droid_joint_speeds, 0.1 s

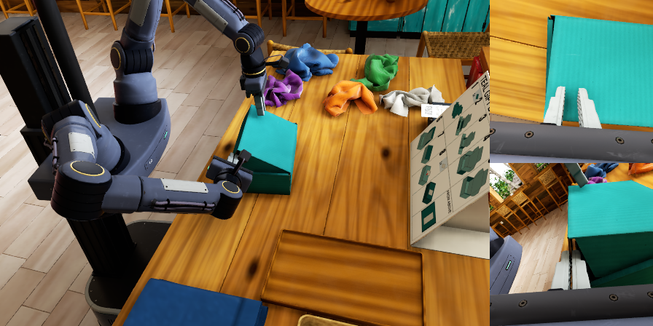R joints 52 65 47 96 10 58 -91, 440 -104 114, -12 97 -23, 89 0 -46, 2. L joints -37 40 -27 95 -5 48 19, 495 90 152, 9 0 -100, 0 -100 0, 16. Torso joints 524. Base. Camera 679 -961 808, -18 76 -63, 98 17 -9

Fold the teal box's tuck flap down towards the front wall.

[0.07, 0.08, 0.01, 0.08, -0.13, -0.19, -0.29, 1.00, 0.00, 0.04, 0.01, 0.11, 0.00, -0.14, 0.02, 0.85, 0.000, 0.000, 0.000, 0.00]
